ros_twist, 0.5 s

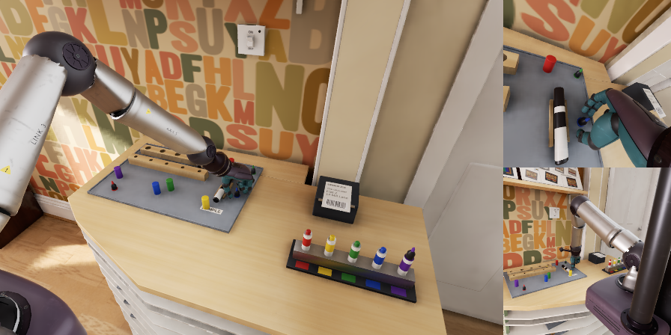R 673 -129 25, 0 0 -100, 82 -58 0, 34, tips 15 23 124, 24 71 125, 6 71 125, -10 40 66, -21 39 59. Base. Camera 18 -400 643, 76 26 -59, 32 -95 0

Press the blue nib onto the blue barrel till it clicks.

twist: {linear: {x: 0.000, y: 0.000, z: -0.001}, angular: {x: 0.00, y: 0.00, z: 0.00}}
gripper: {position: 0.025}
thumb: {thumb_x: 0.000, thumb_y: 0.008, thumb_z: 0.000}
index: {index_x: 0.000, index_y: -0.010, index_z: 0.000}
middle: {middle_x: 0.002, middle_y: -0.009, middle_z: 0.000}
ring: {ring_x: 0.000, ring_y: 0.000, ring_z: 0.000}
little: {little_x: 0.000, little_y: 0.000, little_z: 0.000}
cmd_vel: {linear: {x: 0.000, y: 0.000}, angular: {z: 0.000}}
